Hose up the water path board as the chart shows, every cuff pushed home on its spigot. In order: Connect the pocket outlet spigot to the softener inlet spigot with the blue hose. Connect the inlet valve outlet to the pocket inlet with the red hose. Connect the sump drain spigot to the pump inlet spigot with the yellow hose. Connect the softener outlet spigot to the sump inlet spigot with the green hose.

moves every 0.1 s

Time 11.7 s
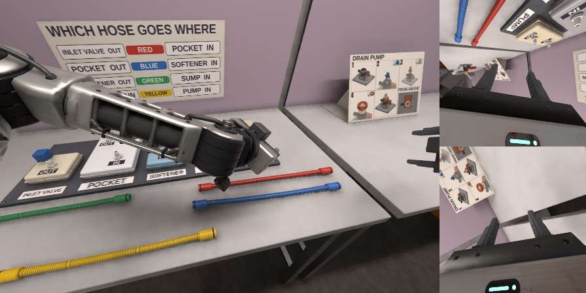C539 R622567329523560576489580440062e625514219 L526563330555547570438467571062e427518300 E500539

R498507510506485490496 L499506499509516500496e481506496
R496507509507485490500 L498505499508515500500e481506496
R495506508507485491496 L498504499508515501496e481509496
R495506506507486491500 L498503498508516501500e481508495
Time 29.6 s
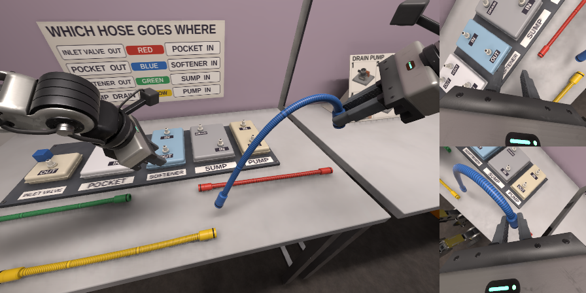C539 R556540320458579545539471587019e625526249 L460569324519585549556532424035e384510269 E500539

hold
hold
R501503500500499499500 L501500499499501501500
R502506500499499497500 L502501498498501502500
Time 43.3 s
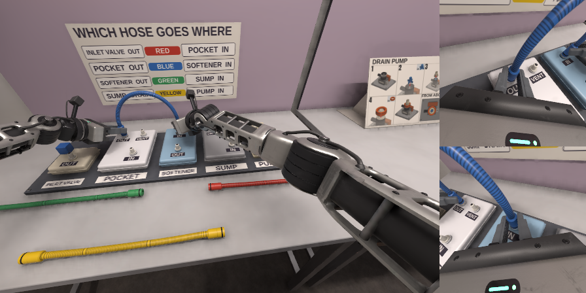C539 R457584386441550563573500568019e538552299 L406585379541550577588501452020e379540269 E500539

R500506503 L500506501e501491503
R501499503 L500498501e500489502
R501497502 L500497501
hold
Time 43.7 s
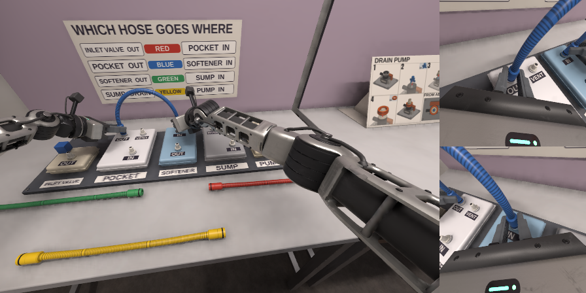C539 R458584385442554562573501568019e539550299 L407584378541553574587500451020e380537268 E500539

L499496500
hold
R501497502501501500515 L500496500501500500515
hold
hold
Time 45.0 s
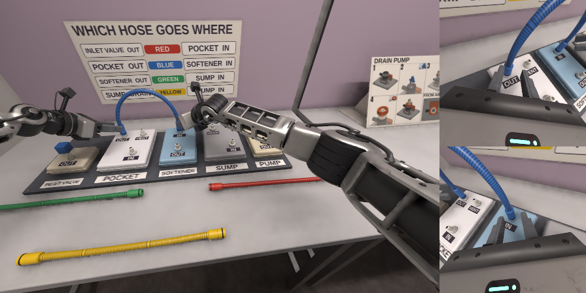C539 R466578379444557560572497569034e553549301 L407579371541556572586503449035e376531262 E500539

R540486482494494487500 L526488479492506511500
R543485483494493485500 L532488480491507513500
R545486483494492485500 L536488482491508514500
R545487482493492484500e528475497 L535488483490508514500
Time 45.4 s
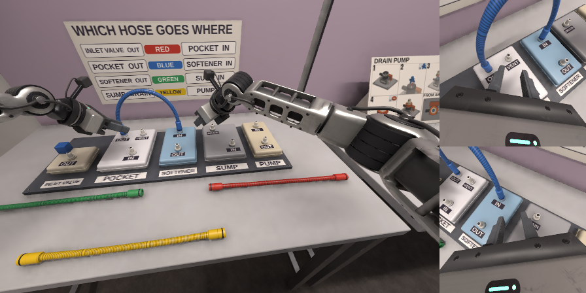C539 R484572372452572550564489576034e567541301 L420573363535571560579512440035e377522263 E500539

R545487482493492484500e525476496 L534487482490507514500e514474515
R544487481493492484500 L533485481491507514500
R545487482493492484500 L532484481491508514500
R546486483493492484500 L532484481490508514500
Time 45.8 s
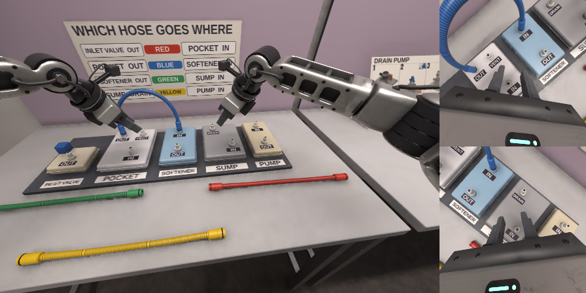C539 R501567365463584540553484583034e577532298 L432568356526584548570518431035e383512269 E500539

R547486483493492484500 L533486481490508514500
R548487481493492484500 L534488482491508514500
R548491481493492484500 L533493483491508514500
R548498482494492484500 L532499484490507514500e534480520
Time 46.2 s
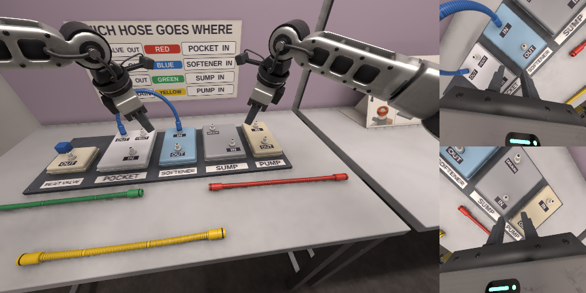C539 R523561356483595527537481591034e586525295 L448562347510594532555521419035e395502277 E500539

R548507483494492484500 L531506484490507514500e537484521
R548515483493492484500 L531511484491508514500e538489521
R547518484493492484500 L532516484491508514500e541495522
R547519485493492484500 L533518484491508514500e545498522
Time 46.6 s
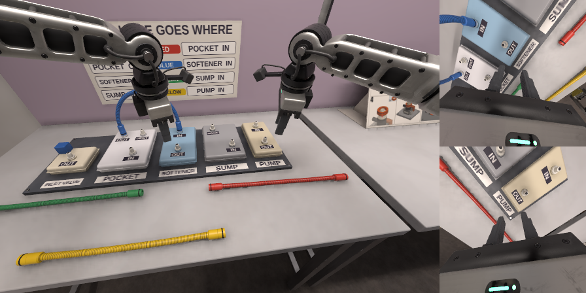C539 R544567349503598518522482596034e594524290 L462566340492598518541520411035e411497286 E500539

R548519484494493484500 L534519485491508514500e548502521
R548519482494493484500 L534519485491507514500e550506518
R547519482494493484500 L533519483491507513500e551508515
R546518484494493484500 L533518482490508513500e551511512
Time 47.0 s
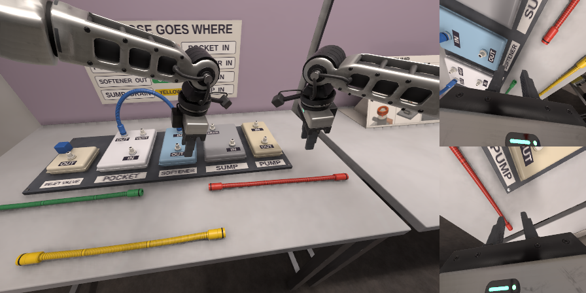C539 R564575342524596511508487599034e601526284 L476574333473596507527514405035e433499294 E500539

R546518485494492484500 L532518482491508514500e552516510
R545518484493492484500 L532519484491507514500e552522507
R541516485494494486500 L529517487492507512500e549522503
R534514488496495488500 L525515489493506510500
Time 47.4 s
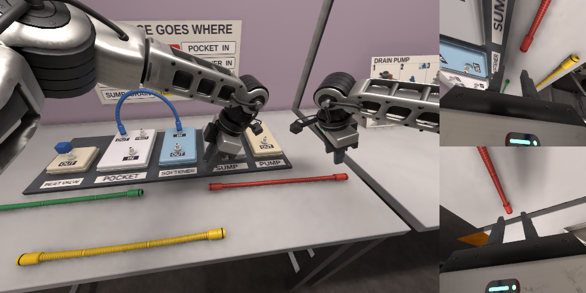C539 R583582335545589506495496600034e607528279 L490582326455589498514505401035e455507297 E500539

R524509491497496491500 L518511492495504508500
R515505493497497494500 L511507495497503505500
R507502496 L505503498
hold
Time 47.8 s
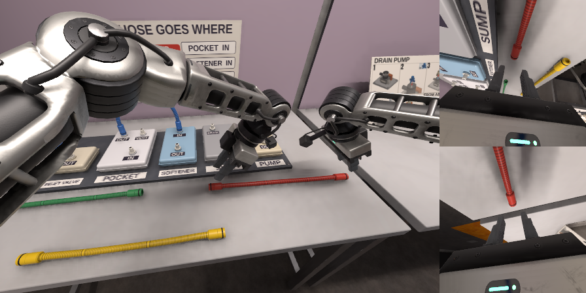C539 R591585332553585505490501599034e610528276 L495585324447585496510501400035e464512296 E500539

L500500500500500500500
hold
R500502501 L500501500
R501510502501501500500 L499510500
R502520503 L498520500
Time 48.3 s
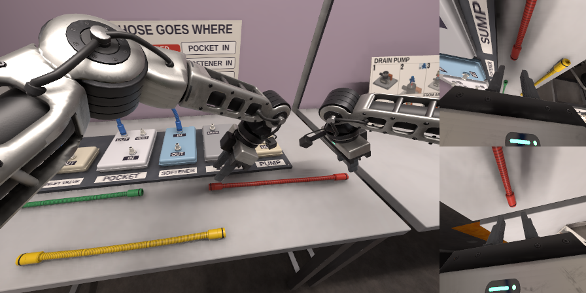C539 R591587333553585505491500600034e610529277 L496586324447585496510501400035e465513297 E500539

R502527503 L498526499e500518505
R501529503500501500500 L498526498499500500500e499522506
R500524502 L498523499e498519504
R499517501 L499519499
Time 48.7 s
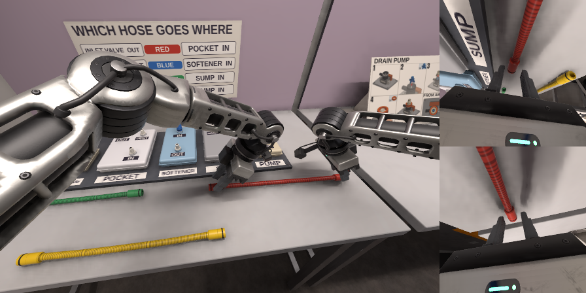C539 R592598334553585504492500600034e608534278 L495597323447585495510500400035e464521298 E500539

R500512499 L500513500
R500508499501500500491 L500509501500500500491e499509501
R500505499 L500506501e498508501
R500503499
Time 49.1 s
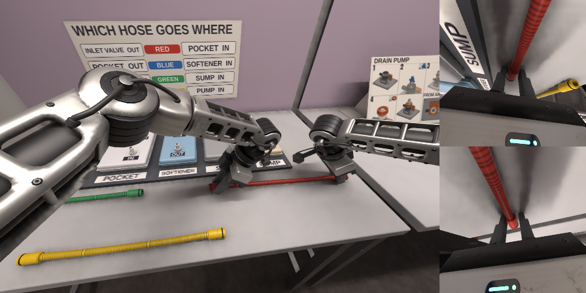C539 R592601334553585505492499600025e608535279 L495601324447585495510500400025e464525299 E500539

hold
R500503499499500501475 L500503500500500500475
hold
hold
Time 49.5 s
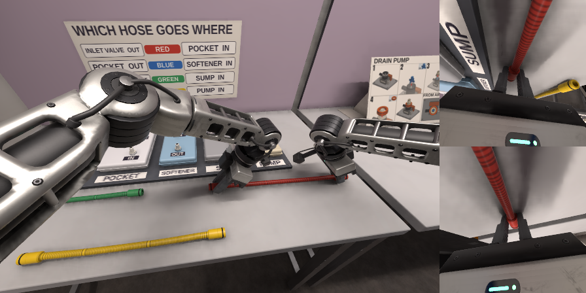C539 R592601333553585505492499600019e608535279 L495601324447585495510500400020e464525299 E500539

hold
R498498500501500503500 L498498500501500498500
R496492499503500506500 L496491501503500495500
R493480499505501510500 L492480504507501491500
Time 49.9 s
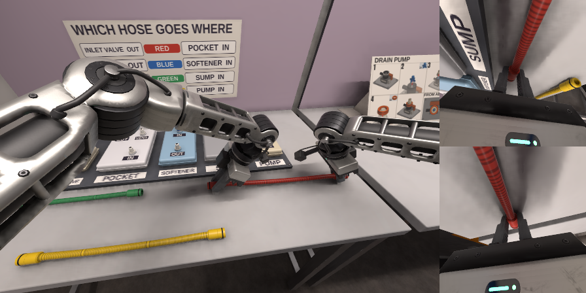C539 R590599333548588507492496600019e610534276 L493599324451587498510503401020e461522299 E500539

R489470500506503513500 L490472506509501488500
R484468501507503515500 L488470507510500486500
R480471501508504516500 L486472507510500485500
R476473501508504516500 L484474507509500485500
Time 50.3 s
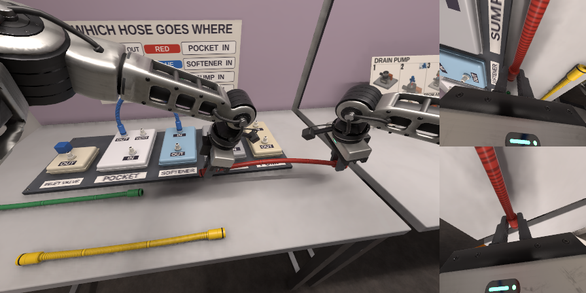C539 R584587333530594514498486599019e614531270 L489588327468594511510515402020e443509299 E500539

R472475502507504516500 L482476508509499486500
R469479503507505515500e501493498 L481479508509498486500
R467482503507506515500 L481481508509498486500
R465484503507505515500 L479484508508498486500
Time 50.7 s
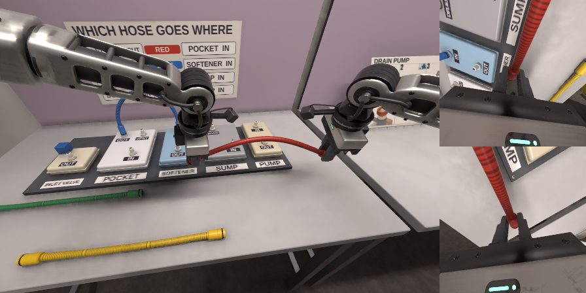C539 R570577334508597525512475596019e615529269 L480578330491596525518526405020e423503294 E500539

R464485503507506515500 L478486508507498486500
R461486502507506515500 L477487509507497486500
R458487502507507515500 L476488509507497486500
R456489502507507514500 L476489510507496486500
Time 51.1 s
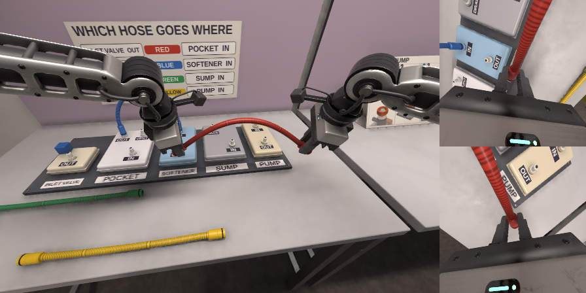C539 R552571335490593535527469591019e614529271 L469572334510593535528531409020e403504285 E500539

R455492502507507514500e493500510 L475491511507496486500
R455493502506508515500e492500511 L474492511506496486500
R454492503506508515500e487500515 L473494510506495485500
R451494504506508514500 L472494510505495485500
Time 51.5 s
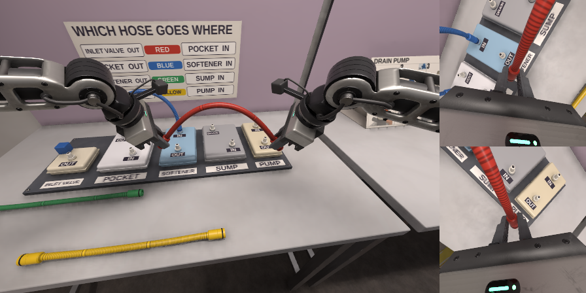C539 R535569336477587544542469585019e610529276 L460569338524587544539532414020e388511274 E500539

R450496506506509514500 L471494511505495486500
R449497507505509515500 L470494511504494486500
R449498508505509515500 L469496510503494485500e480515472
R448498508505509515500 L469497510503494485500
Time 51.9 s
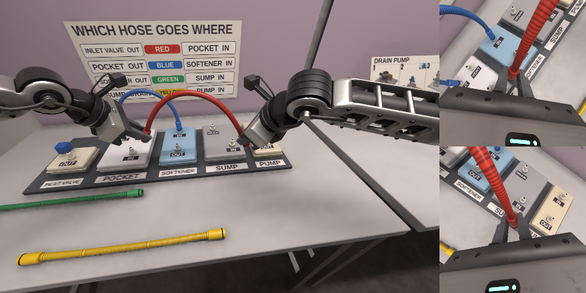C539 R511567340465575555561474575019e600532286 L445567343540575552555526420020e377519262 E500539

R447498507504509514500 L469497511503494486500
R448498506504510514500 L469498510502494486500
R449498507504510514500 L469499509502493486500
R449498507503510514500e459514517 L469500508501493487500
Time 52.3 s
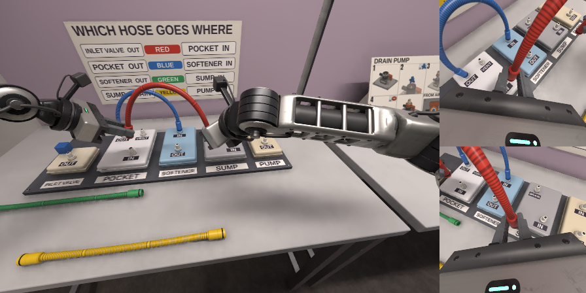C539 R488566342459564565576485564019e584538296 L432566347549564559567516427020e372525252 E500539

R450497507503509513500e455510515 L470500507501494487500
R451497508503509512500 L469500508500494487500
R454499508502508512500 L470499508500495488500
R464499507501506509500 L477500506500496491500
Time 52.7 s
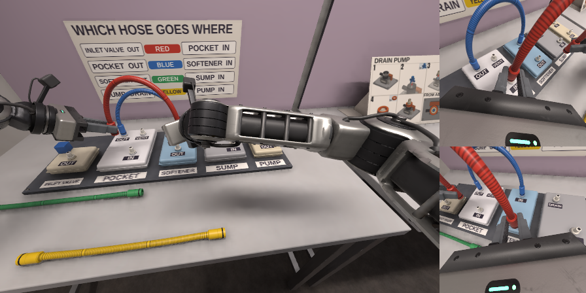C539 R468565346457555572585497553019e565543301 L419566350555555563574503433020e370529247 E500539

R477500505501504506500 L485501503500497495500
R490499502501502503500 L493500501
hold
L500500500500500500500
hold
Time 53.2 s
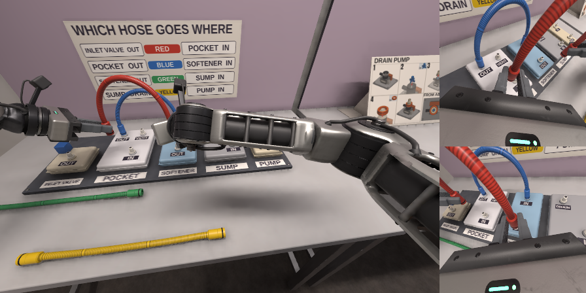C539 R464565347457553573586500551019e558545301 L416566351555553564575501434020e370530246 E500539

B500500501
B500500511
B500500528
R498500500 L499500499 B500500546
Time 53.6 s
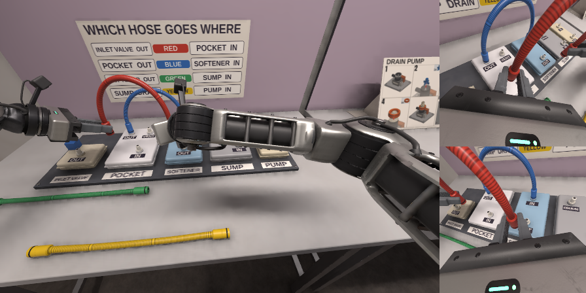C539 R464565347457553573586500551019e560545300 L416566351555553564575501434020e370530248 E500539

B500500555
L499500499500500499500 B500500555
R500500500 B500500545
B500500529
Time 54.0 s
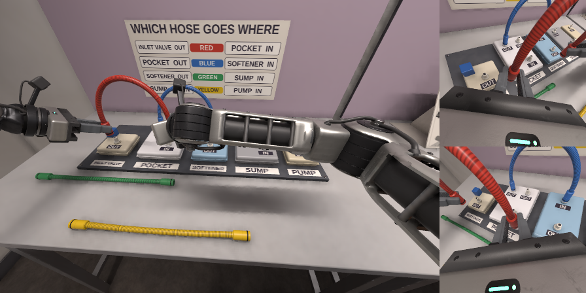C539 R463565347457553573586500551019e559545301 L416566351556553564575500434020e370530247 E500539

R501500500 L501500501
R502500500 L502500501
L502500501
R500500500
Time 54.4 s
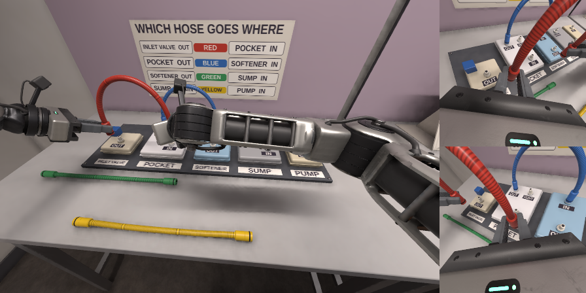C539 R464565347457553573586500551019e558545301 L416566351556553564575500434020e370530246 E500539

hold
hold
R497500508 L498500508
R493499517 L494500517
R489500529 L489502529
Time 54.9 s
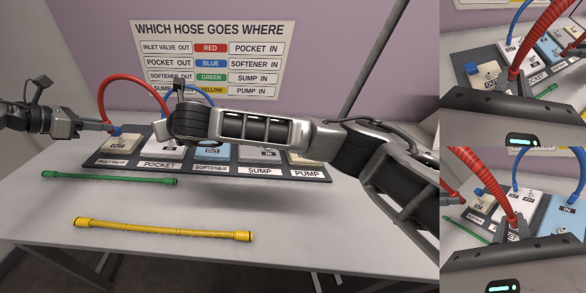C539 R462565350457553573586500551019e557544301 L415566354556553564575500434020e371530249 E500539

R486502536 L485502536
R487505534 L486505534
R489507527 L488508527
R492507518 L491508517
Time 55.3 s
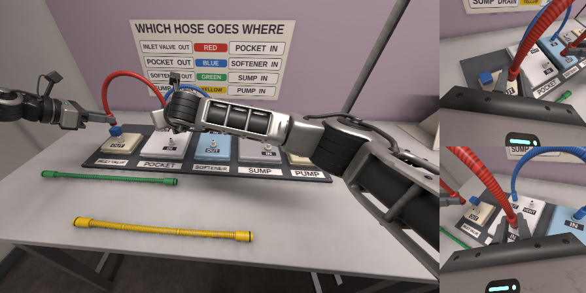C539 R457566363457553573586500551019e549544301 L410568367556553564575500434020e376531261 E500539

R495507510 L494506510
R498504504 L497502505
hold
hold
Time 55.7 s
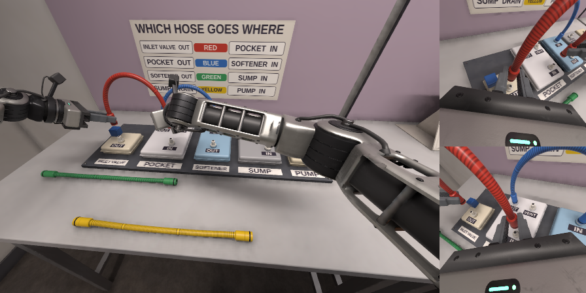C539 R455569367457553573586500551019e546545301 L408570371556553564575500434020e377532264 E500539

hold
R498506498 L500507497
R497513496 L500513495
R496518495 L501518494
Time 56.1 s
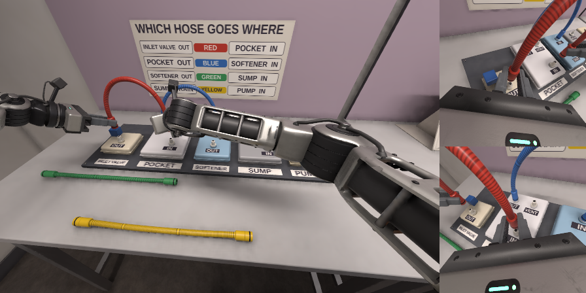C539 R455571366457553573586500551019e546546301 L408572370556553564575500434020e377533263 E500539

R497518495 L502519495
R499517497 L501518497
R500515499 L500515499
R500512500 L500512500
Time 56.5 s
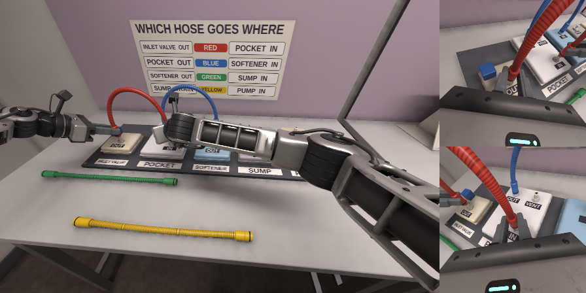C539 R454579365457553573586500551019e545550300 L408580368556553564575500434020e377536263 E500539

R499510500 L501509500
R499508500 L501508499
R499510500 L500509499
R499510499 L500508499
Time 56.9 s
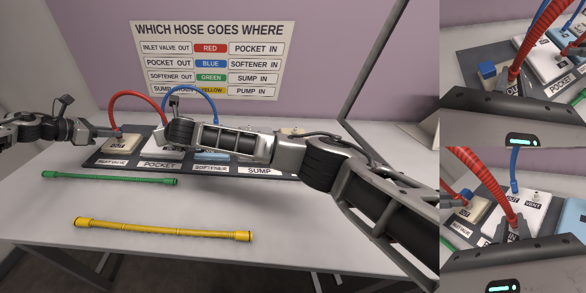C539 R454580365457551574586499551019e545552300 L408582369556552565576501435020e376537264 E500539

hold
hold
hold
R498507498 L500508499
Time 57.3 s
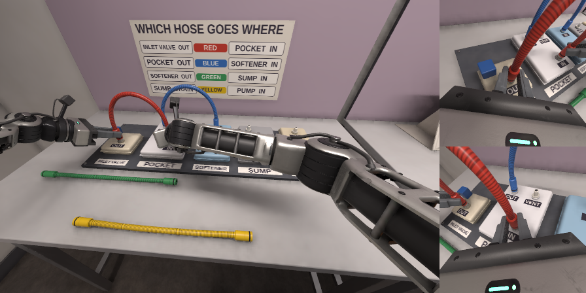C539 R454582365457552574586499550019e545552299 L408583369556552565575501434020e377537263 E500539

R498511498 L500513499
R499515498e500503499 L500518499
R499520498 L501523499
R499523498 L501525499
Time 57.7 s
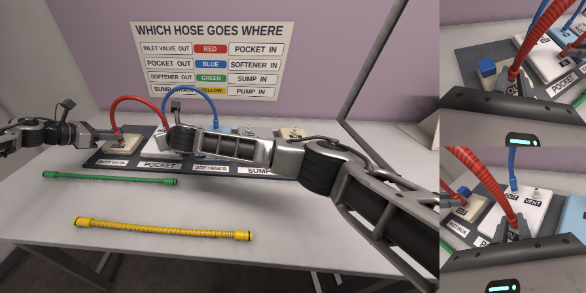C539 R454584366457549575586499551019e545554300 L408585370556550566576501435020e377539264 E500539

R498521498 L501523498
R498518498 L501520498
R498514498 L501516498
R498506499 L501508498
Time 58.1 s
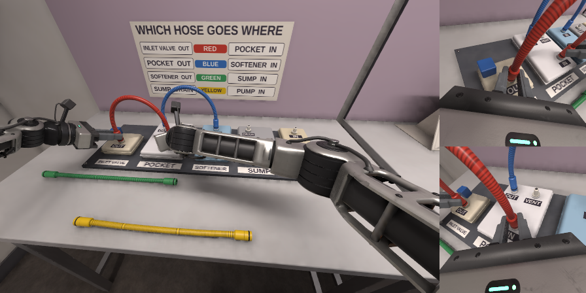C539 R454584366457550575586499551019e545554299 L408585369556550566576501435020e377539264 E500539

R498499499 L502501498
R498497498 L502500498e500492502
L502499498
hold
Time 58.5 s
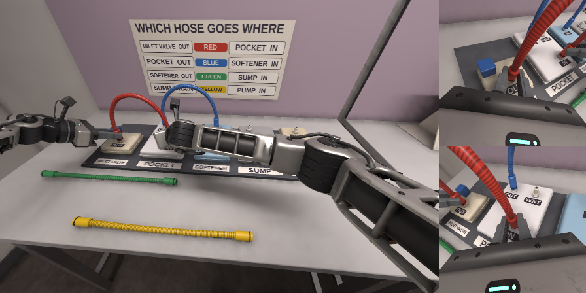C539 R454583365458553574586499550019e545552299 L408584368555552565576501435020e377537263 E500539

hold
R498497498500499501515 L502499498499501500515
hold
hold
L499500499
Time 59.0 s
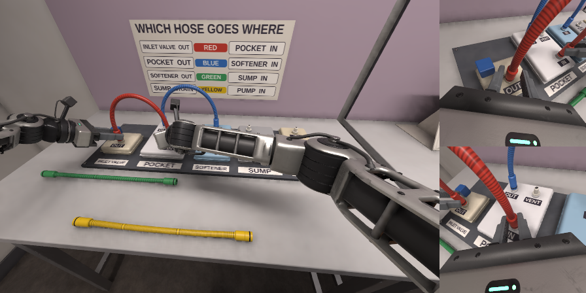C539 R454583365457553573586499551019e545552299 L409584368556553564575500434035e377536263 E500539

hold
hold
R500498499500500500500
hold
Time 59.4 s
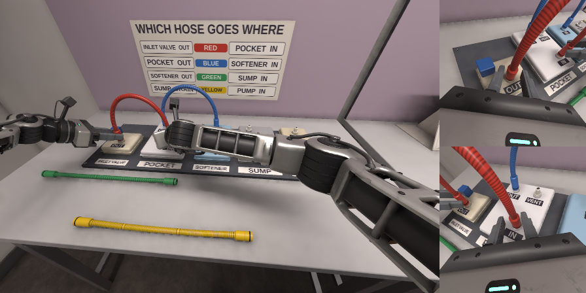C539 R454583364457552573586500551034e545552299 L408584368556553564575500434035e377537264 E500539

R501500499 L499499499
R502498496 L496497496
R505495491 L493494491
R509492485499499498500 L491491486500501502500
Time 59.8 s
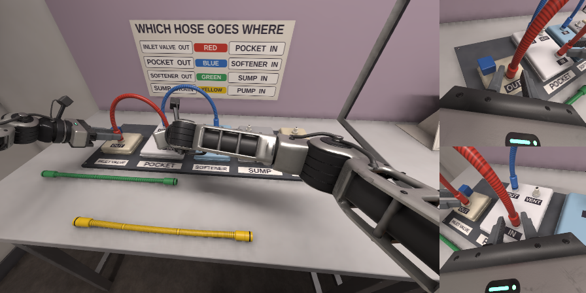C539 R455582363457553573586500551034e547552299 L407584367556553564575500434035e376536261 E500539

R513491481497498495500 L492491482498502505500
R516491478495496493500 L494492479496504508500
R517493476493495490500 L498495477495506511500
R518496474492493487500e514480504 L503497476495507514500
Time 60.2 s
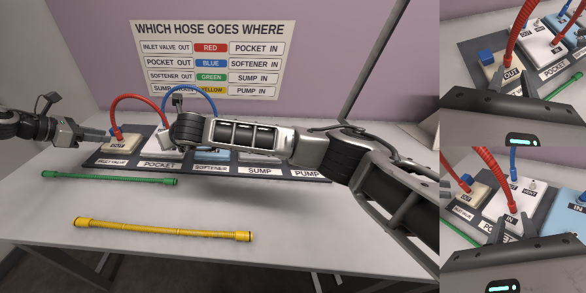C539 R461578353459561567583495555034e554548301 L404580358553562558571506430035e373532255 E500539

R518498474491492486500e513480503 L506499476494507515500
R519499473491492485500e510482502 L506499477493508515500
R518499473491492485500e505482502 L505499477493508515500
R517500474490492485500 L504498476494508516500
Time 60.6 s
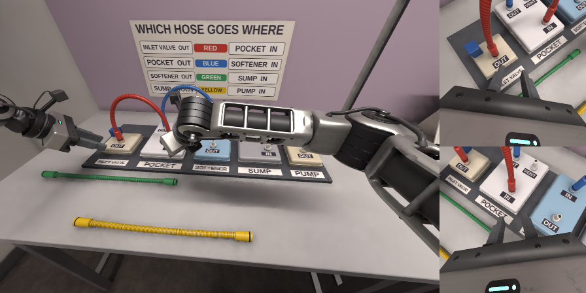C539 R469577342466577554574486566034e559540302 L407579347543577547560514422035e371528251 E500539

R518500475490493485500 L504497476494508516500
R519499476491493485500 L505497477493507515500
R520499476491492486500 L504498477493507515500
R520499475490492486500 L504498476494508516500
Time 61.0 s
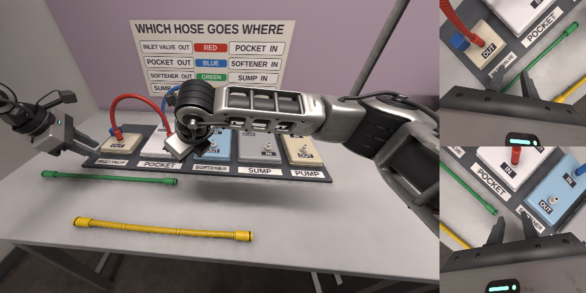C539 R477577331479589540562481576034e560534302 L408578337528590535548519414035e371526250 E500539

R520499475490492485500 L503499476494508516500
R519501475491493485500 L503501476493508515500
R520503476491493486500 L503504476493507515500
R520505475491492486500 L504506476494507516500
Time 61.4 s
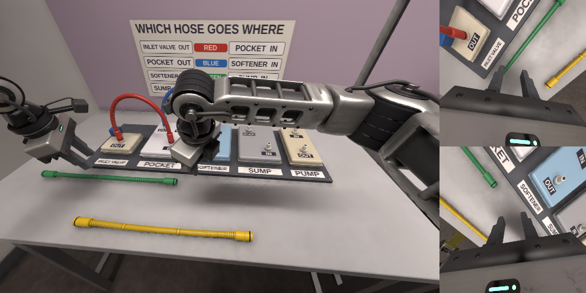C539 R486577321495596526549480585034e560530302 L410578327509597524533520408035e371525250 E500539

R520506475491492485500 L504507476494508516500e502492504
R519507475491493485500 L503507476493508515500e503491506
R519507476491493486500e495487500 L503505476493507515500e503494507
R520507476491492486500e495479499 L504505477493507516500
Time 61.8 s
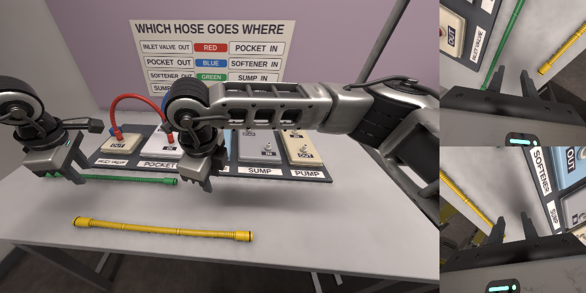C539 R494580310514598513535483592034e559528302 L411581316488598515517517403035e372522252 E500539

R521506475491492486500e494476498 L504504478493508516500
R522506475490493485500e492477497 L503504477493508515500
R522505476490493485500e491481497 L503505476494507515500
R520503477491493486500e489483497 L503505476494507515500
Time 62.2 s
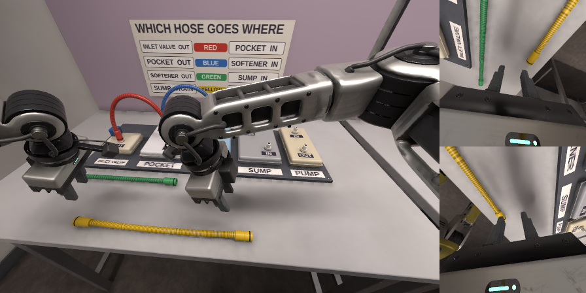C539 R503582299534594503521490597034e556518301 L413582307467594509503511401035e375520257 E500539

R518503479492493487500e487481496 L503505478494507515500
R516504481492494488500e487487497 L502505482494506513500
R513503485494495490500e489494498 L502505486495505510500
R509502490496497493500e493497499 L502503490497504507500
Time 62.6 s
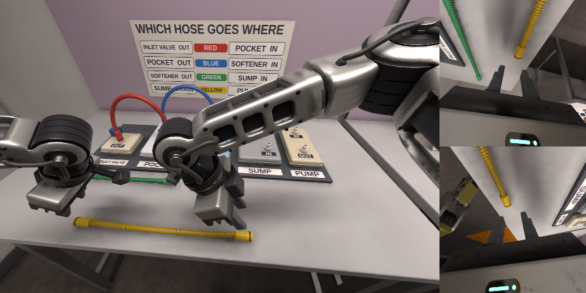C539 R510584291550587497510498599034e551513300 L414585299450587506492502400035e379518264 E500539

R505501494498498497500e496497499 L501502494499502504500
R502500497499499499500e498497499
hold
hold
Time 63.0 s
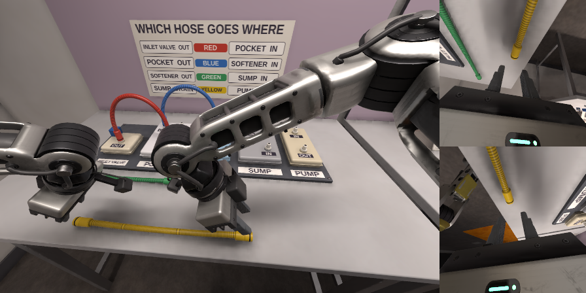C539 R512584290553585496508499600034e550511299 L414585297447585506490501400035e380518266 E500539

hold
R499512500 L500509499499500500500
R499523500 L500519499
R497528499 L499526499
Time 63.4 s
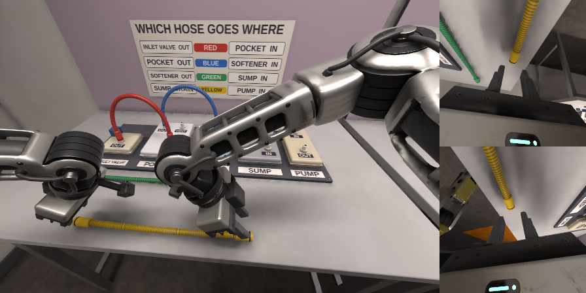C539 R512589290553585496509500600034e549514300 L414589297447585505491500400035e380520267 E500539

R495527499 L500527499500499500500
R497523499 L500523500
R499518499 L500517501
R500513499 L500512500
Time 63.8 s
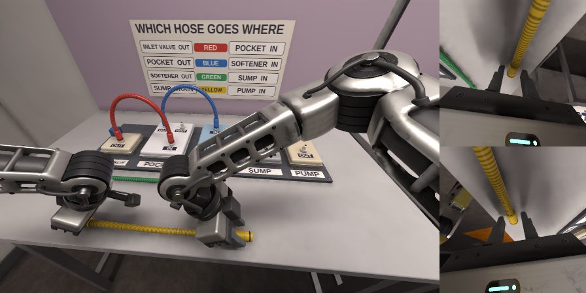C539 R510599289553585496509499600034e545521301 L414599297447585504491500400035e381524270 E500539

R500510499499500501491 L499508500500500500491
R501506500 L499505500
R501503500500500500500 L500503500
hold
